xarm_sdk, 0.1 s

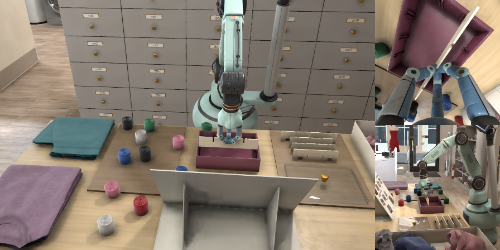R 374 16 99, -14 0 -99, 99 1 -14, 0, tips 0 -5 145, 5 3 144, -4 2 145. Base. Camera 1454 -8 822, -85 -10 -52, -11 99 -1
arm.set_servo_cartesian([373.9, 16.2, 98.6, -172.2, 0.0, 90.9])
arm.set_gripper_position(0)
arm.move_thumb(0.0, -4.5, 145.0)
arm.move_index(5.1, 2.6, 143.8)
arm.move_middle(-4.4, 2.5, 144.9)
base.move(0.0, 0.0, 0.0)

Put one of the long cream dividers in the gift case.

arm.set_servo_cartesian([373.3, 15.4, 97.6, -172.3, 0.0, 90.9])
arm.set_gripper_position(208)
arm.move_thumb(0.0, 20.3, 127.0)
arm.move_index(-22.8, -13.4, 117.9)
arm.move_middle(25.5, -14.5, 116.0)
